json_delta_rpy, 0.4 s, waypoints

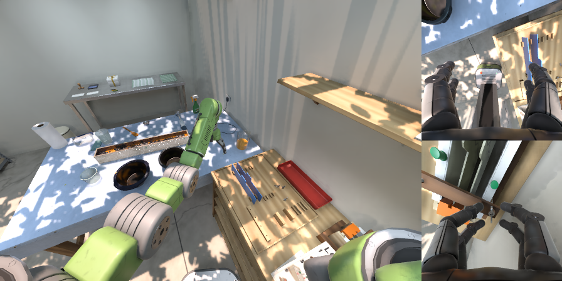R 59 -795 154, 0 1 -100, 75 -66 0, 29, tips 19 -21 147, 18 23 146, -18 22 146, -18 -21 147. L 635 -38 293, 0 0 -100, 0 -100 0, 126, tips 18 74 147, 18 -74 147, -18 -74 147, -18 74 147. Base. Camera 116 -9 850, 73 -4 -68, -6 -100 0

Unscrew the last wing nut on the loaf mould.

{"right": {"position": {"x": 0.1, "y": 0.1, "z": -0.2}, "rotation": {"roll": 0.0, "pitch": 0.0, "yaw": 0.1}, "grip": 0.12, "thumb": {"thumb_x": 0.0, "thumb_y": 7.7, "thumb_z": 0.0}, "index": {"index_x": 0.0, "index_y": -6.2, "index_z": 0.0}, "middle": {"middle_x": 0.0, "middle_y": -5.3, "middle_z": 0.0}, "ring": {"ring_x": 0.0, "ring_y": 9.1, "ring_z": 0.0}}, "left": {"position": {"x": 0.0, "y": -0.2, "z": 0.0}, "rotation": {"roll": -0.1, "pitch": -0.1, "yaw": 0.0}}}
